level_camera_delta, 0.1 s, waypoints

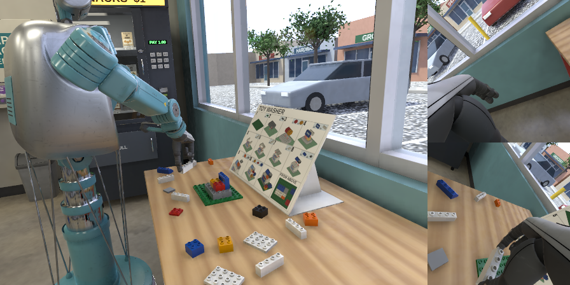R -115 281 868, -1 100 -1, 43 1 90, 38, tips 15 10 125, 15 82 125, 6 44 63. L -327 142 1307, 0 100 0, -73 0 -68, 96, tips 15 12 123, 21 -106 124, 4 -106 125. Base. Camera 385, -2 24 97, 100 7 0

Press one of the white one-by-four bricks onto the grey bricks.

R530490480500469500486t502532494i503468493m500499501 L500500500 B500500500
